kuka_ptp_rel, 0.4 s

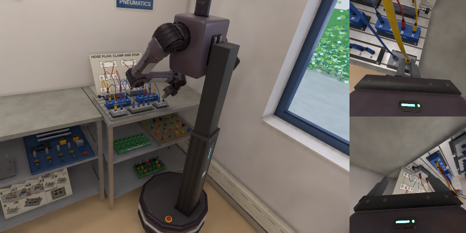R joints -28 42 30 114 -69 -19 47, 409 -362 1031, 49 30 -82, -52 86 1, 110. L joints 38 1 -102 92 -23 -85 119, 300 -150 930, 57 -9 -82, -15 -99 0, 13. Torso joints 914. Base. Camera -481 1031 1612, 43 -75 -51, -82 -56 14

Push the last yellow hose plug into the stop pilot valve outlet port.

L: PTP_REL {A1 0.30, A2 -0.32, A3 -0.85, A4 -0.99, A5 0.55, A6 0.82, A7 0.30}
L: GRIP(0.5)
